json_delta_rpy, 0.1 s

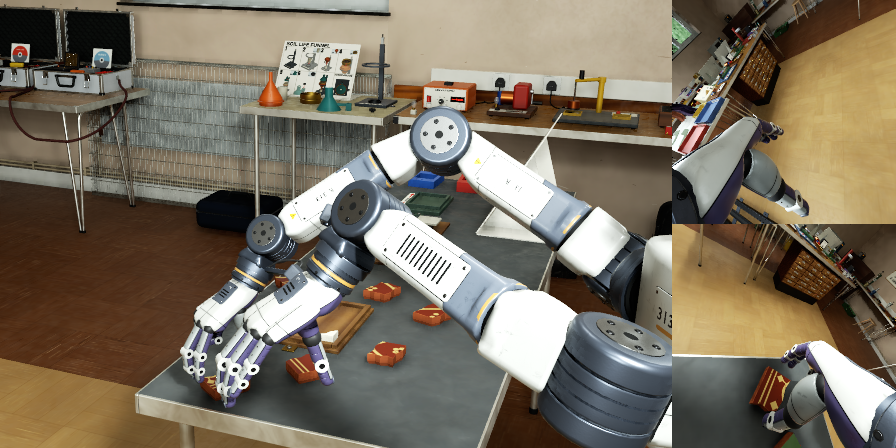R 629 -476 47, 0 0 -100, 94 33 0, 80, tips 15 -1 125, 24 94 126, 6 95 125, -10 40 66, -21 39 59. L 619 -89 218, 0 0 -100, -100 0 0, 96, tips 15 12 123, 21 -106 124, 4 -106 125, -13 -107 122, -28 -104 102. Base. Camera 796 766 688, -26 -92 -30, -96 27 2

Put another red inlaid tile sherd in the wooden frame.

{"right": {"position": {"x": -0.7, "y": 0.0, "z": -3.1}, "rotation": {"roll": 0.0, "pitch": 0.0, "yaw": -0.5}, "grip": 0.83}}
